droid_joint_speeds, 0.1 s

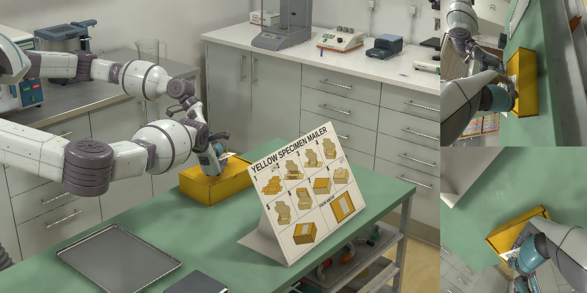R joints 95 20 -95 84 86 -39 171, 787 216 1012, 32 93 -20, -6 -19 -98, 4, tips 22 41 153, 24 77 154, 8 55 85. L joints 63 65 -56 97 100 -37 -91, 760 350 980, 67 1 -74, -3 100 -1, 0, tips 44 -96 117, 40 -137 149, 7 -50 80. Torso joints 528. Base. Camera 886 -1625 1905, -5 90 -42, 100 5 -2

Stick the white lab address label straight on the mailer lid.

[-0.02, 0.04, 0.04, -0.05, 0.08, -0.03, -0.14, 0.94, 0.000, 0.000, 0.000, -0.007, 0.020, 0.002, 0.000, 0.010, 0.006, 0.00, 0.00, 0.00, -0.01, 0.01, 0.00, -0.01, 1.00, 0.000, 0.000, 0.000, 0.000, 0.000, 0.000, 0.000, 0.000, 0.000, 0.000, 0.000, 0.000, 0.00]
